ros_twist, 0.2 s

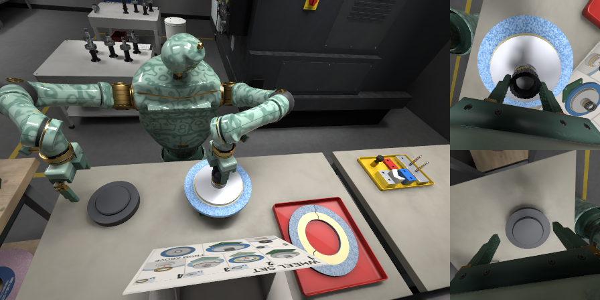R 505 -328 159, 0 -1 -100, -100 5 0, 110. L 538 111 163, -2 1 -100, 98 22 -1, 57. Base. Camera 928 -13 731, -64 21 -74, 21 97 10

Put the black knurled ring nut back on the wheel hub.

right_twist: {linear: {x: 0.000, y: 0.000, z: 0.000}, angular: {x: 0.00, y: 0.00, z: 0.00}}
right_gripper: {position: 0.110}
left_twist: {linear: {x: 0.002, y: 0.003, z: -0.001}, angular: {x: -0.07, y: -0.03, z: -2.13}}
left_gripper: {position: 0.048}
cmd_vel: {linear: {x: 0.000, y: 0.000}, angular: {z: 0.00}}
